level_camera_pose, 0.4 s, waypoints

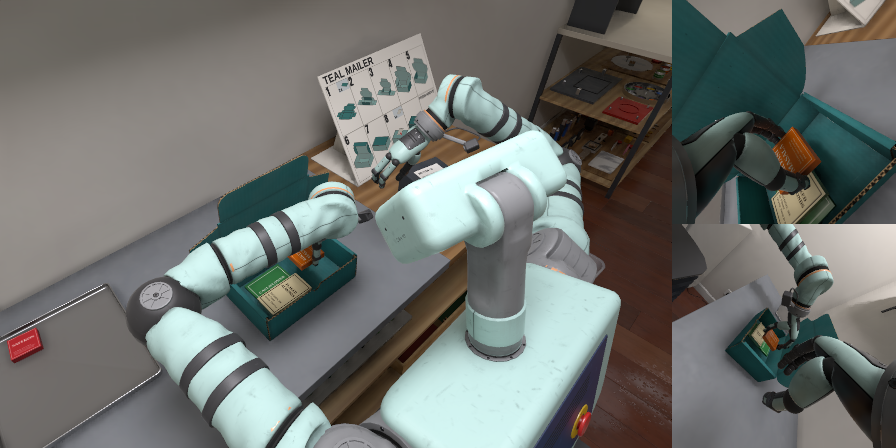R 110 531 698, -26 96 14, -81 -14 -56, 36, tips 12 15 104, 17 64 105, 4 64 105. L -64 631 592, -3 100 -3, 64 -1 -77, 54, tips 13 -7 105, 18 -73 105, 4 -73 105. Base. Camera 1575, 0 68 73, 100 0 0
R528633425474596514419486444036t500500500i500500500m500500500 L484658398497600497564499423054t500500500i500500500m500500500 B500500500

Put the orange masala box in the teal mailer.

L488667404498600497568500427039t501490500i500507500m500503500
